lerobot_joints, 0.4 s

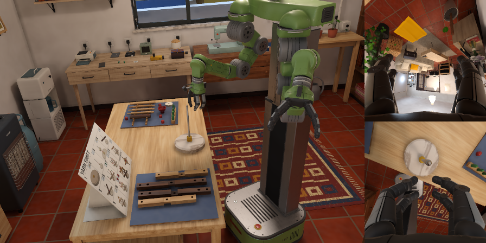R joints -11 -51 89 79 111 151 -149, 394 -157 242, 8 -10 -99, 7 -99 10, 28, tips 19 -22 147, 18 22 147, -18 22 146, -18 -22 147. L joints 57 0 59 101 129 153 20, 393 575 470, 55 47 -70, -65 76 0, 126, tips 18 74 147, 18 -74 147, -18 -74 147, -18 74 147. Torso joints 832. Base. Camera 1060 1239 1032, -33 -80 -50, -91 42 -7
{"right_j1.pos": -10.8, "right_j2.pos": -50.5, "right_j3.pos": 89.1, "right_j4.pos": 79.3, "right_j5.pos": 111.3, "right_j6.pos": 150.6, "right_j7.pos": -148.7, "right_grip.pos": 22, "right_thumb_x.pos": 18.6, "right_thumb_y.pos": -21.8, "right_thumb_z.pos": 146.7, "right_index_x.pos": 18.4, "right_index_y.pos": 21.9, "right_index_z.pos": 146.7, "right_middle_x.pos": -18.4, "right_middle_y.pos": 22.0, "right_middle_z.pos": 146.4, "right_ring_x.pos": -18.4, "right_ring_y.pos": -21.8, "right_ring_z.pos": 146.5, "left_j1.pos": 56.5, "left_j2.pos": 0.0, "left_j3.pos": 59.1, "left_j4.pos": 101.3, "left_j5.pos": 128.7, "left_j6.pos": 152.5, "left_j7.pos": 20.5, "left_grip.pos": 100, "left_thumb_x.pos": 18.4, "left_thumb_y.pos": 74.0, "left_thumb_z.pos": 146.6, "left_index_x.pos": 18.4, "left_index_y.pos": -74.1, "left_index_z.pos": 146.5, "left_middle_x.pos": -18.4, "left_middle_y.pos": -74.1, "left_middle_z.pos": 146.5, "left_ring_x.pos": -18.4, "left_ring_y.pos": 74.0, "left_ring_z.pos": 146.6, "t1.pos": 831.8, "forward.pos": 0.0, "left.pos": 0.0, "turn_left.pos": 0.0}

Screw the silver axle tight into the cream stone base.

{"right_j1.pos": -5.0, "right_j2.pos": -37.9, "right_j3.pos": 82.5, "right_j4.pos": 68.5, "right_j5.pos": 120.1, "right_j6.pos": 147.9, "right_j7.pos": -152.0, "right_grip.pos": 22, "right_thumb_x.pos": 18.6, "right_thumb_y.pos": -21.9, "right_thumb_z.pos": 146.7, "right_index_x.pos": 18.4, "right_index_y.pos": 21.1, "right_index_z.pos": 146.3, "right_middle_x.pos": -18.4, "right_middle_y.pos": 21.4, "right_middle_z.pos": 146.3, "right_ring_x.pos": -18.4, "right_ring_y.pos": -21.6, "right_ring_z.pos": 146.2, "left_j1.pos": 56.7, "left_j2.pos": -0.1, "left_j3.pos": 59.3, "left_j4.pos": 101.3, "left_j5.pos": 128.8, "left_j6.pos": 152.7, "left_j7.pos": 20.3, "left_grip.pos": 100, "left_thumb_x.pos": 18.4, "left_thumb_y.pos": 74.0, "left_thumb_z.pos": 146.6, "left_index_x.pos": 18.4, "left_index_y.pos": -74.1, "left_index_z.pos": 146.5, "left_middle_x.pos": -18.4, "left_middle_y.pos": -74.1, "left_middle_z.pos": 146.5, "left_ring_x.pos": -18.4, "left_ring_y.pos": 74.1, "left_ring_z.pos": 146.5, "t1.pos": 831.8, "forward.pos": 0.1, "left.pos": 0.0, "turn_left.pos": 0.0}
